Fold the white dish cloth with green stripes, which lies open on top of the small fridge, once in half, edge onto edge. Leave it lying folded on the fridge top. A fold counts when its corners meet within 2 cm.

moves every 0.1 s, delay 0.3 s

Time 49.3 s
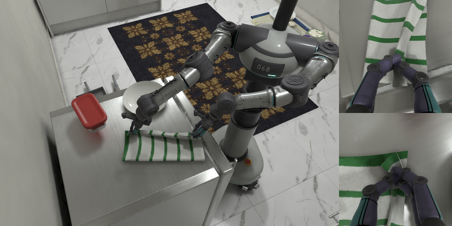C552 R464709393460592498495500600000t500500594i508502597m492497595e526651424 L522699383441577477496526597000t500503596i508502596m492495597e602654399

L502505510503500499500
L503510517507500498500
L503514518509500498500t500487492
L502515516507500499500t500489494i500507496m500510495
L502513510504500499500t500493496i500504498m500507497
L502512506t500494497i500503498m500506497
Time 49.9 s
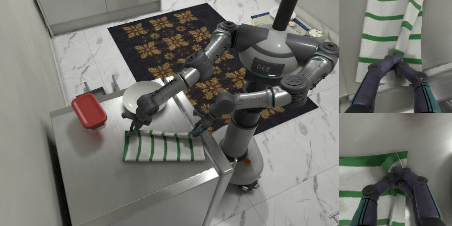C552 R464709393460592498495500600000t500500594i508502597m492497595e526651424 L522701387441579481497521598000t500501596i508503596m492495597e602655399

L502510503
L501508502t500494497
L501505502
hold
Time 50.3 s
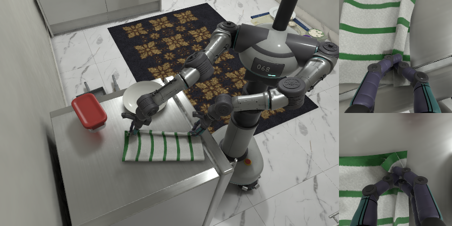C552 R463709393460591498495500600000t500500594i508502597m492497595e525651424 L522706390443581487497514599000t500502596i508503596m492495597e601658400

hold
L502499501
Rm500495497 Li500504498
Rt500503497i500496497m500502499 Lt500500499i500498500m500501499
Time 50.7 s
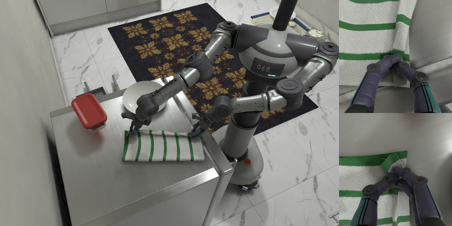C552 R463709393460591498495500600000t500500594i508502597m492497595e525651424 L522709391443581487497514599000t500502596i508502596m492495597e601660400

Rt500489501i500509500m500515502 Lt500511501i500486501m500492500
Rt500480502i500518500m500523502 Lt500518500i500480500m500486499
Rt500478502i500520500m500521502 Lt500518500i500481500m500486500
Ri500514500 Lt500511500
Rt500494500i500506500
hold
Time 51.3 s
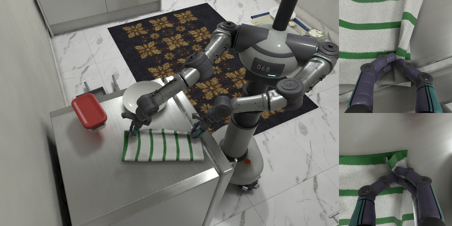C552 R463709393460591498495500600006t500491595i508509597m492508596e525651424 L522709391443581487497514599009t500510596i508492597m492489597e601660400

hold
hold
hold
L501499502
hold
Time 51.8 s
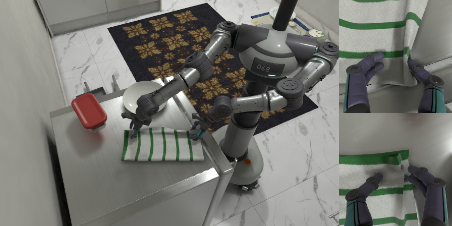C552 R463709393460591498495500600032t500478596i508521597m492521597e525651424 L522709391443581487497514599030t500521596i508480597m492480597e601660400

L502499502
hold
L502499501
R502498502 L501498501
R502494502 L501495501
R502489503 L502491502
R505482505 L506483503502500501500
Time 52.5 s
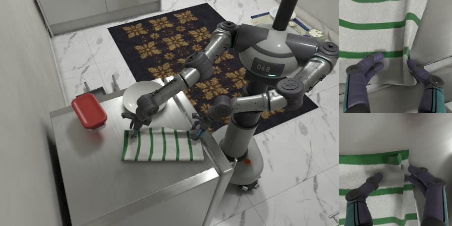C552 R463709393460591498495500600032t500478596i508521597m492521597e525651424 L522709391443581487497514599030t500521596i508479597m492480597e601659400

R508474507 L509475505503500501500
R510466509 L512466505504500500500
R511460511 L514461506505501500500
R512458511 L515459507506501501500
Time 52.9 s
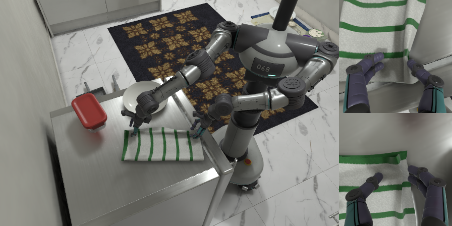C552 R464706393460591498495500600032t500478596i508521597m492521597e527647423 L522706391443581487497514599030t500521596i508479597m492480597e602657399

R512459510500499500500 L514459506506500501500
R510464510 L512464506505500500500
R508471509 L510471505504500500500
R505483505 L506484503
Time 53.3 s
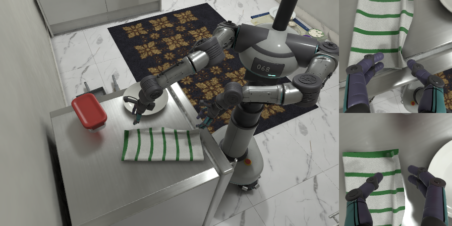C552 R468689397460591497494500600032t500478596i508521597m492521597e533633424 L528689393441581494498506600030t500521596i508479597m492480597e608647394

L503495502501500500500
hold
hold
hold
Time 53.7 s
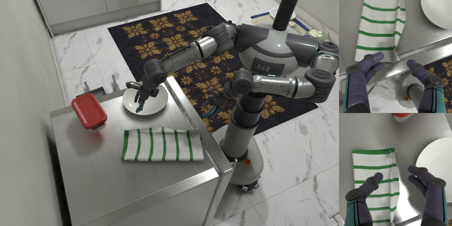C552 R471677400459591497494500600032t500478596i508521597m492521597e538625426 L531677395441581498498500600030t500521596i508479597m492480597e613641392

hold
hold
hold
R501500501
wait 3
R499498510500500499500t500497500i500504500m500504500
R498495520500500497500t500493500i500507500m500507500
R497492527500500495500t500490500i500510500m500510500
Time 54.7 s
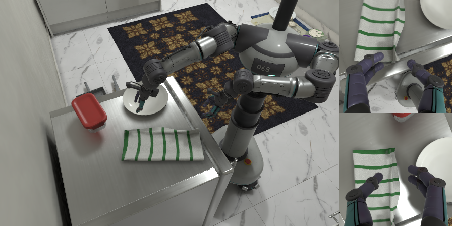C552 R471676399460591497494500600032t500478596i508521597m492521597e538625426 L532677395441581499498500600030t500521596i508479597m492480597e613641392

R497490531500500494500t500489500i500511500m500511500
R497490534501501493500t500489500i500512500m500512500
R497489535501500493500t500491500i500510500m500510500
R496490533500500493500i500506500m500506500
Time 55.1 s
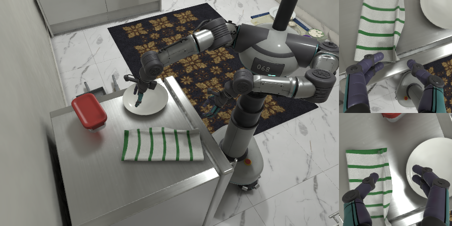C552 R470674407464593497494500600048t500470596i508529597m492529597e536622429 L532677395441581499498500600030t500521596i508479597m492480597e613641392

R497491530500500494500
R498492525501500495500
R498494520500500496500
R499497511
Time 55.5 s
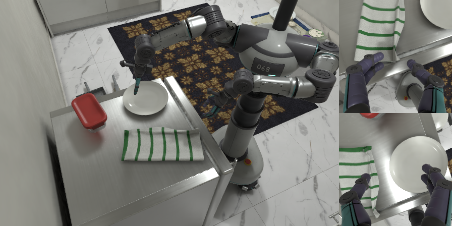C552 R468670421474597498494500600069t500460596i508540597m492540597e532616436 L532677395441581499498500600030t500521596i508479597m492480597e613641392

hold
hold
R501500501
L502499501t500502500i500499500m500498500
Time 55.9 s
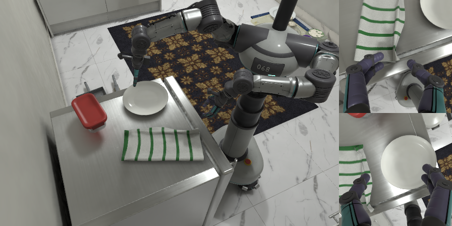C552 R467668428479598498494500600069t500459596i508540597m492540597e530613441 L532677395441581499498500600030t500521596i508479597m492480597e613641392

L509496502500500497500t500505500i500495500m500495500
L518492503500499493500t500508500i500492500m500492500
L525489504500499490500t500510500i500489500m500490500
L529488505500499489500t500511500i500488500m500489500
L530488505500498489500t500512500i500488500m500488500
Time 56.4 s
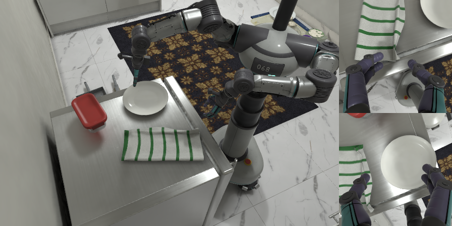C552 R467668428479598499494500600069t500459596i508540597m492540597e530613441 L533676395442582499498500600034t500523596i508478597m492478597e613641392

L529488505500498489500i500491500m500491500
L525489504500499490500
L519492503500499492500
L510496502
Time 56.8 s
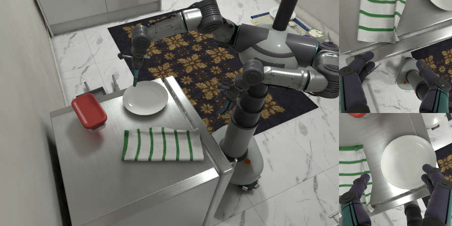C552 R467668428479598499494500600069t500459596i508540597m492540597e530613441 L544671396455589498496500600059t500536597i508465597m492465597e619634391

L504499502
hold
hold
L500500501
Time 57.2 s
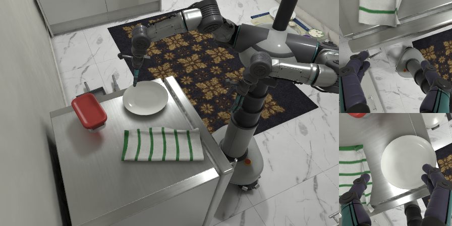C552 R467668428479598499494500600069t500459596i508540597m492540597e530613441 L552668397465594498494500600069t500540596i508460597m492460597e622631391

hold
hold
hold
hold
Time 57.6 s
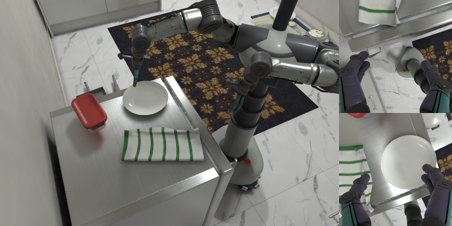C552 R467668428479598499494500600069t500459596i508540597m492540597e530613441 L552668397465594498494500600069t500540596i508460597m492460597e623631391

hold
hold
hold
hold
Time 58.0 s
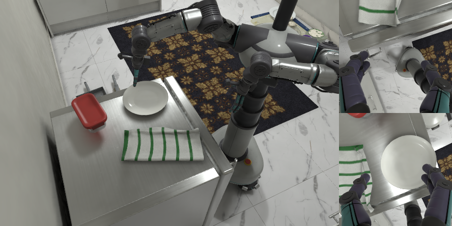C552 R467668428479598499494500600069t500459596i508540597m492540597e530613441 L552668397465594498494500600069t500540596i508460597m492460597e622631391

done
